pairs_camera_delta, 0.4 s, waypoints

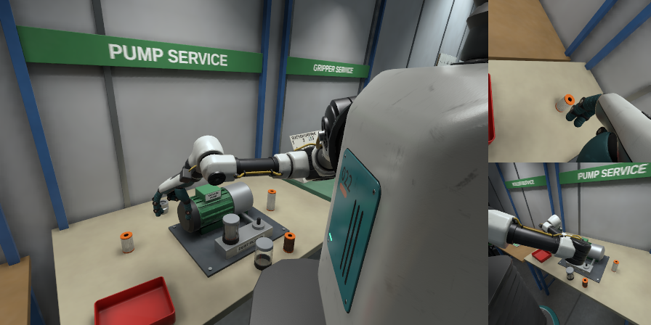R -207 150 694, -4 93 35, -98 -11 18, 75, tips 15 2 125, 23 92 125, 6 92 126, -10 40 66, -22 39 60. Base. Camera 593, 4 -94 -35

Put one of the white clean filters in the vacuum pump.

position x=-134 y=+43 z=+72 rotation rx=-1.2 ry=+21.7 rz=+7.9 grip=+1 thumb thumb_x=+0 thumb_y=+0 thumb_z=+0 index index_x=+0 index_y=+0 index_z=+0 middle middle_x=+0 middle_y=+0 middle_z=+0 ring ring_x=+0 ring_y=+0 ring_z=+0 little little_x=+1 little_y=+0 little_z=+0 | base forward=+0 left=+0 turn_left=+0.0
